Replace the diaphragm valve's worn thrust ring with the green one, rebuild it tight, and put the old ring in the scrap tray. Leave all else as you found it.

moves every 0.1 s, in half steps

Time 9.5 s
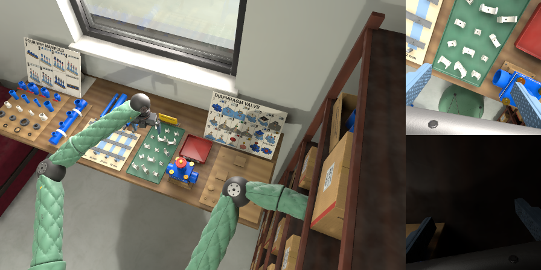C557 R649785307500600500599500486110e538757355 L436800455500600500599500486110e336788390

R496496497500500500460 L496498497
R500498510500500500460e493500503
R507498528500500500460e486482499
R513500551500500498460e484486501 L498496498
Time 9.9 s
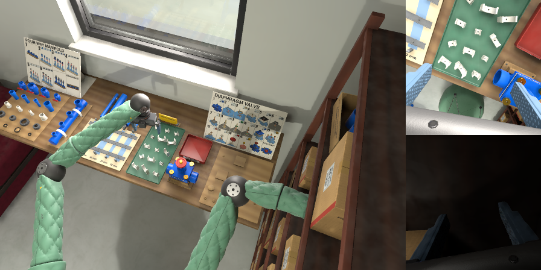C557 R650786311500600500599500486058e536755354 L436800455500600500599500486110e335788390

R511500567500500498472e486506510
R508504573498500491500e479530522
R503502568493500482500
R496496550490500476500
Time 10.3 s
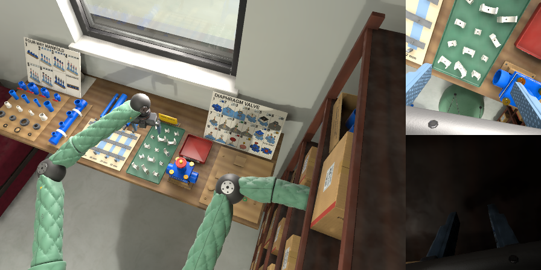C557 R652787326508600496599491486040e531757358 L436800455500600500599500486110e336788390

R496488530490500469500
R495484513490500468500
R494480509488500465500
R486476508486500465500e445576540
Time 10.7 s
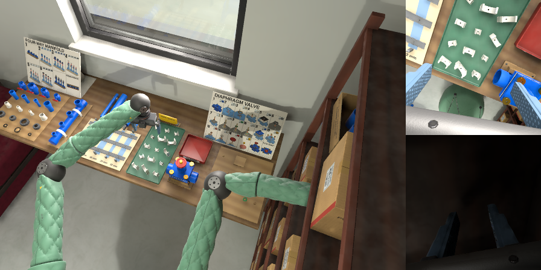C557 R651784330532594488594467488040e520767365 L436800454500600500599500486110e336788390

R476474510486500465500e443586540
R467472512488500467500e436584537
R461468511488500467500
R455462510488500467500
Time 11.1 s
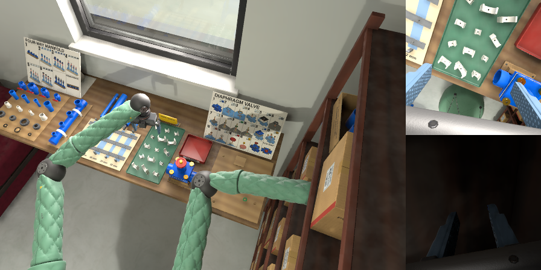C557 R645778333554582480582444492040e507781372 L436800455500600500599500486110e336788390

R447460510488500467500
R438460515488500469500
R429460519489500471500
R426460516490500476500
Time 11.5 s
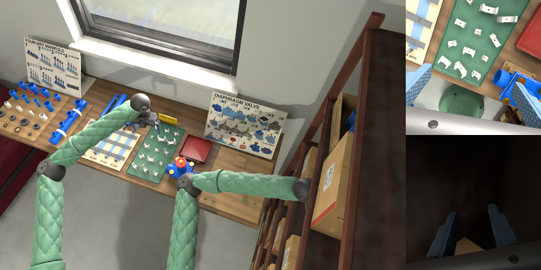C557 R631770336570567474568427497040e491794376 L436800455500600500599500486110e336788390

R418458513492500478500
R413458510492502480500
R409456507493502482500e453592501 Le513506505
R409454505493502484500e494626499
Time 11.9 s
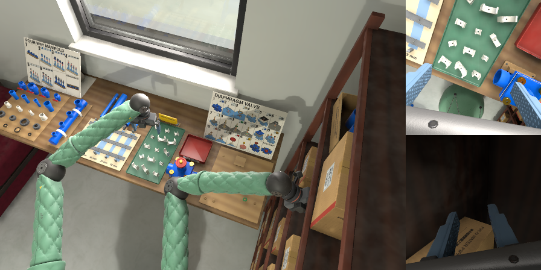C557 R613761338579554471557418501040e476806377 L435800454500600500599500486110e336788390

R412452503493502484500e523636494
R414444500491504484500e530614492
R416432490491508484500e536586491
R418424482489512486500e526550493
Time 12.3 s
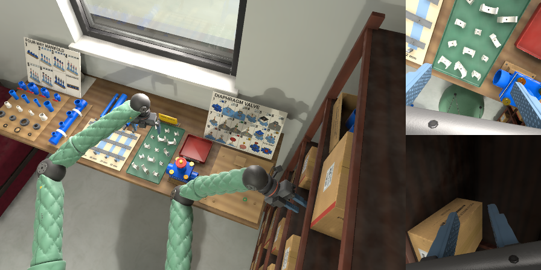C557 R594749339583542465547412505040e481827376 L436800455500600500599500486110e336788390

R421420477488514488500e507520497
R419418474490516490500
R420418472490518490500
R419420476490516490500
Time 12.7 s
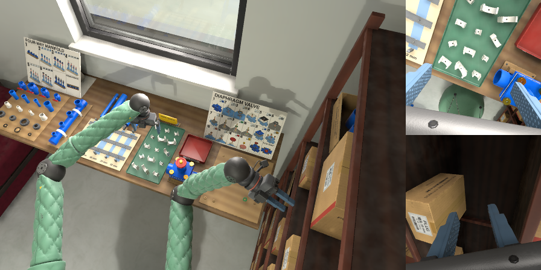C557 R577733334582532453540409507040e481826376 L435800455500600500599500486110e336788390

R417424478492516490500
R414428481494514489500
R412432483496514489500
R410436483498514491500
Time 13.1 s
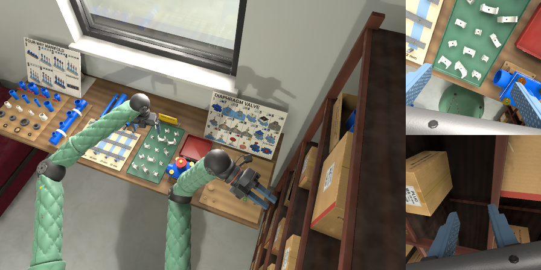C557 R558718331579524444534406508040e478822376 L435800455500600500599500486110e336788390

R408434482498516491500e504490501
R408436482498516489500e536498501
R407440484498516489500e536496501
R409444485500514492500e510488502
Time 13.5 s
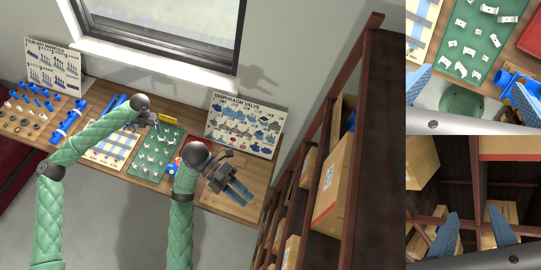C557 R540707328575518436528404506040e482818377 L435800455500600500599500486110e336788390

R405442484500514492500
R410448483502514490500
R415454486502514492500
R433464487501512494500
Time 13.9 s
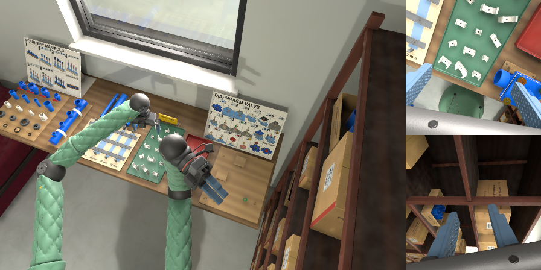C557 R518696326569514429522402503040e479811377 L435800455500600500599500486110e336789390

R449472490501508496500
R469482492503506496500
hold
R501496496
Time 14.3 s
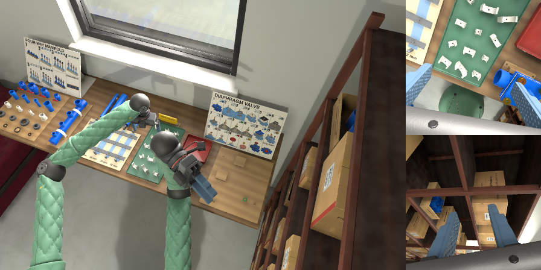C557 R512693325567513427520402501040e478808377 L435800455500600500599500486110e336789390

hold
hold
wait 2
R505496493
hold
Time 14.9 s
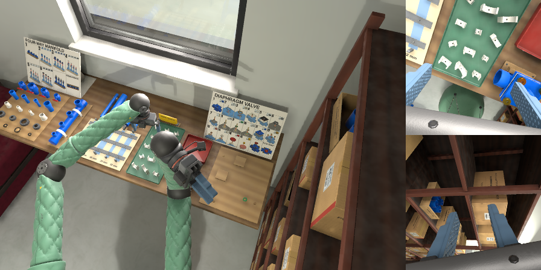C557 R513692325567513427520402501040e479808377 L435800455500600500599500486110e336789390

hold
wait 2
Re500514500 Le509504504
R503496496
R503492496
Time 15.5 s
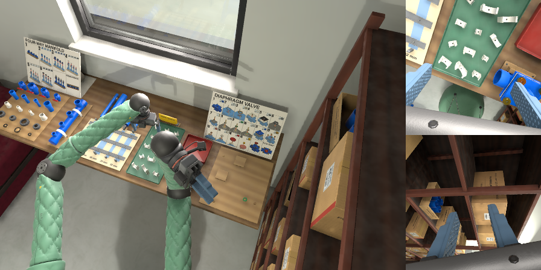C557 R513692325567513427520402501040e478807377 L435800455500600500599500486110e336788390

R503490496 L502500498
R503486496e502502500 L502498498e509500504
R503484496 Le507496503
R503482496e500500500 Le506496503
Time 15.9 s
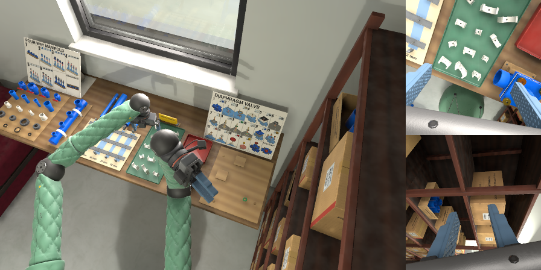C557 R513690325567513427520402501040e478805377 L435800455500600500599500486110e335787390

R503482496e500500500 Le507500503
R503478496e502494500 Le507498503
R503476496e502492500 Le507498503
R503474496e502490500 Le506496503
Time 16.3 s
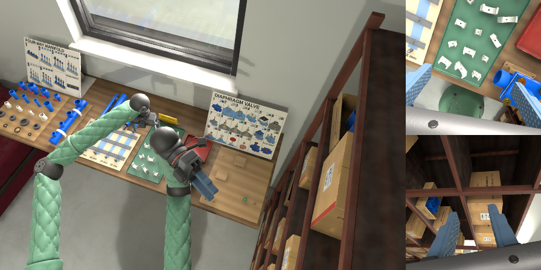C557 R513686325567513427520402501040e478801377 L435800455500600500599500486110e334785390

R501472496e502488500 Le504494503
R501470496e502486500 Le504492503
R503468496e502484500 Le506494503
R503466496e502482500 Le506496503
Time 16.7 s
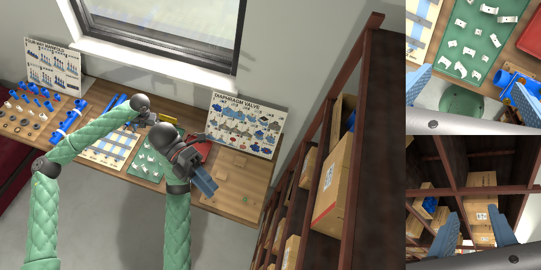C557 R513679325567513427520402501040e478795377 L435800455500600500599500486110e333782390

R503462496e502480500 Le506494503
R503462496e502478500 Le506492503
R503462496e502478500 Le506492503
R503458496e502474500 Le506488503
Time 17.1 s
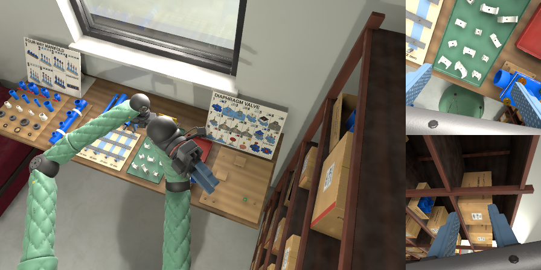C557 R513672325567513427520402501040e478787377 L435800455500600500599500486110e332779391

R503456496e502472500 Le506486503
R503456494e502474500 Le506486503
R503454496e500472500 Le506486503
R503456496e500472500 L503498496e504484503
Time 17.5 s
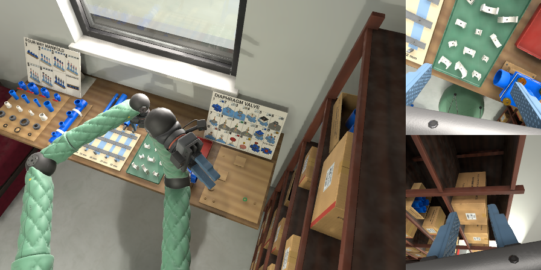C557 R513662325567513427520402501040e478778377 L435800455500600500599500486110e331775390

R503454496e502470500 Le507484503
R503452496e502468500 Le506486501
R503452496e502468500 Le508490502
R503450496e502468500 Le508488502
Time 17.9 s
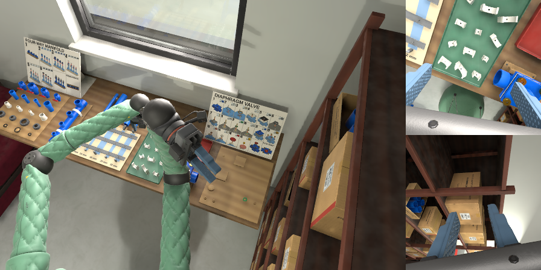C557 R513654325567513427520402501040e478768377 L435801455500600500599500486110e329770390

R503452494e502470500 Le506484499
R503456494e502472500 Le506484499
R503454496e502470500 Le508482500
R503452496e502470500 Le508484500
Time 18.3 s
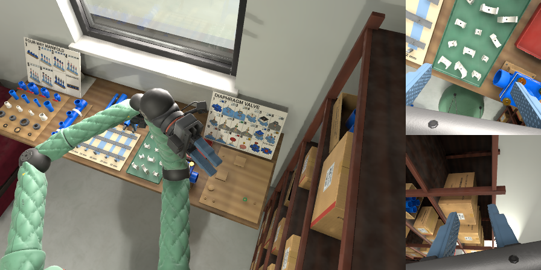C557 R513643325567513427520402501040e478758377 L435800455500600500599500486110e328765390

R503452496e502468500 Le508484500
R503452496e502468500 Le510484500
R503452496e502470500 Le510484500
R503452494e502468500 Le510484500
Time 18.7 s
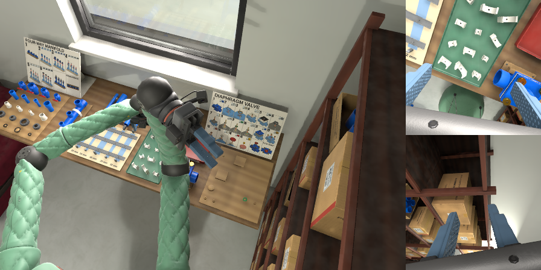C557 R513634325567513427520402501040e478748377 L435800455500600500599500486110e328761389

R503454494e502470500 Le512484500
R503454496e502470500 Le512484500
R503454496e502470500 Le512482500
R503456496e502474500 Le512484500
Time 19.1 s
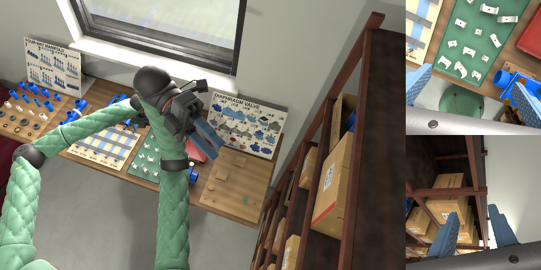C557 R513624325567513427520402501040e479739377 L435800455500600500599500486110e327756389

R503458496e502476500 Le512486500
R503462496e502478500 Le514488501
R503464494e502482500 Le514488501
R503462494e502480500 Le514488501
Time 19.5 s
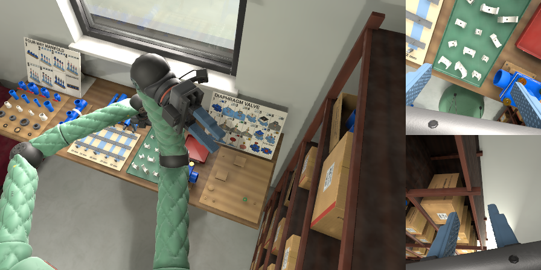C557 R512616325567513427520402501040e479731377 L435800455500600500599500486110e327751388

R503466494e502484500 Le514490501
R503470494e502486500 Le516490501
R503464496e502482500 Le516488499
R503462496e500480500 Le516484499
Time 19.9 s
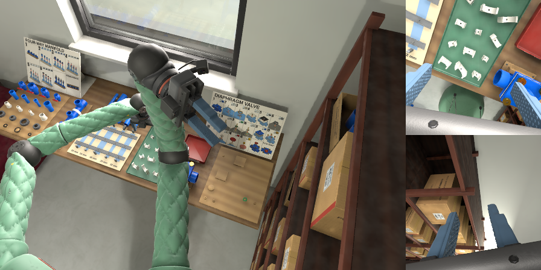C557 R512609325567513427520402501040e479724377 L435800455500600500599500486110e327748388

R503464494e500482500 L501496496e516484499
R503466496e502484500 Le516484499
R503468496e502484500 Le516488501
R505472497e502488500 Le518492501
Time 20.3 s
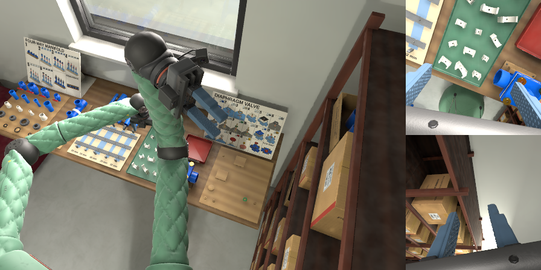C557 R512602325567513427520402501040e478717377 L435800455500600500599500486110e328743387

R505470497e502488500 Le518494501
R503470496e502488500 Le518490501
R503476494e502494500 Le516494501
R503478494e502496500 Le518494501
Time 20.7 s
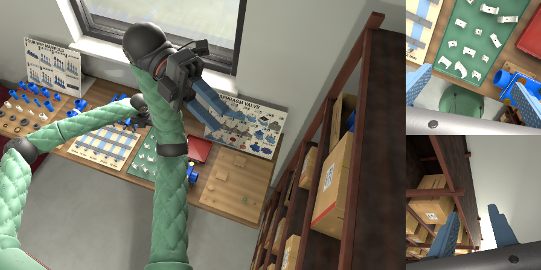C557 R513597325567513427520402501040e478712377 L435800455500600500599500486110e328740387

R503480494e500498500
R503482494e500500500
R503486496e504500503
R503488496
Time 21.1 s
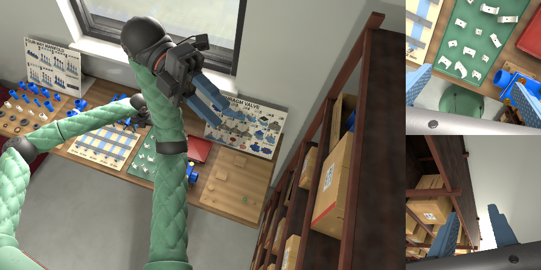C557 R512594325567513427520402501040e478709377 L435800455500600500599500486110e328739387

R503490496
R503492494e502510500 Le518502503
hold
hold
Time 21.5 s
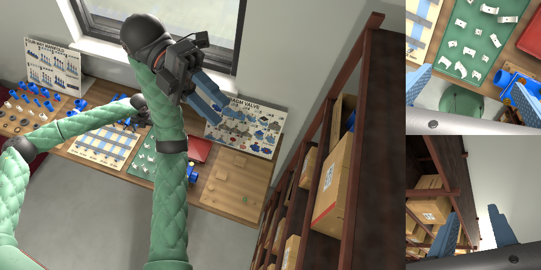C557 R512592325567513427520402501040e478708377 L435800455500600500599500486110e328738386

hold
hold
hold
L499496496
L493496495 B502500498
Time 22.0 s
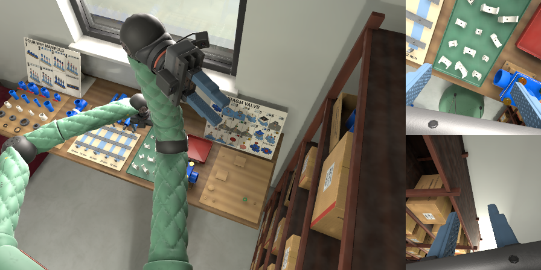C557 R513593325567513427520402501040e478708377 L435800454500600500599500486110e328738386

L487496491500498500500 B503499496
L483496491 B504498495
L478496488500498500500 B506498494
L470496484500496500500 B508498492
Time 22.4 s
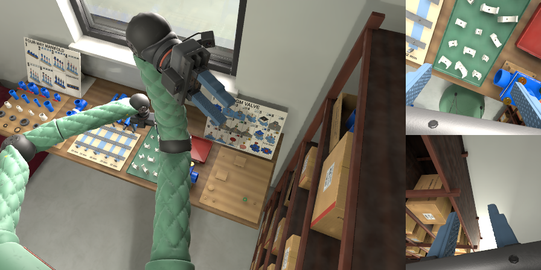C557 R515592325565513426520402500040e481708378 L435800454500600500599500486110e327738388

L463498483500494500500 B509497490
L459496480 B510497489
L453494479500496500500 B511497488
L449496478500494500500 B511497487
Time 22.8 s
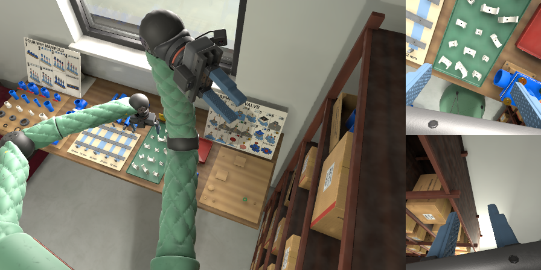C557 R520593326563513423520402500040e488708380 L434800455500600500599500486110e324738392

L446496475500494502500 B512496485
L440496472500494502500 B514495484
L440498472500494500500 B515495484
L436498471500492500500 B515495483
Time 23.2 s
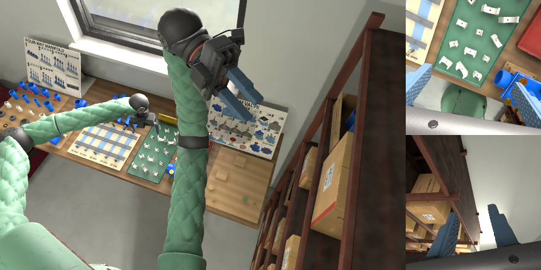C557 R527592327559513421520402499040e497708382 L434800454500600500599500486110e321738397

L432498471500492500500 B516495482
L431496468500492500500 B516495482
L429496468500492500500 B516495481
L431496468498494500500 B516495481
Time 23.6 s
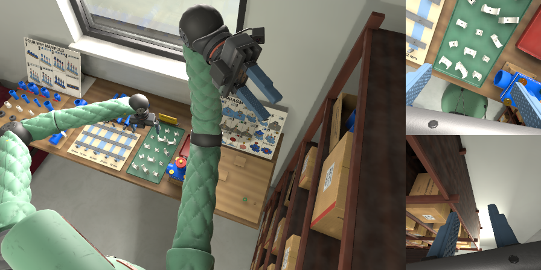C557 R535592327555513417520402498040e508708384 L434800454500600501599500486110e318737403

L429494468498494502500 B517495481
L430496470500492502500 B517495482
L434498471500492500500 B516495482
L433498469500492500500 B516495482
